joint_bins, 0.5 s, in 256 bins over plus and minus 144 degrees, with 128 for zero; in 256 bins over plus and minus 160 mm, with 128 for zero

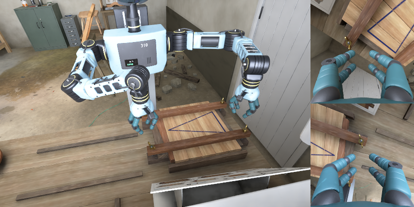R joints 77 14 -65 83 74 -109 135, 497 -31 180, 1 0 -100, 32 -95 0, 30, tips 18 -23 131, 19 23 131, -19 24 131, -19 -22 131. L joints 95 70 -92 92 -89 92 -124, 488 402 161, 1 1 -100, -82 -57 -1, 30, tips 19 23 130, 19 -23 131, -19 -23 131, -19 23 131. Torso joints 579. Base. Camera 983 -47 676, -78 11 -62, 18 98 -6

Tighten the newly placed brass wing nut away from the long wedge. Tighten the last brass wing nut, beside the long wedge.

138 138 120 142 143 132 137 68 128 128 128 128 128 128 128 128 128 128 128 128 132 132 132 139 132 135 135 69 128 127 129 128 128 128 128 128 128 128 128 128 129 128 128 128
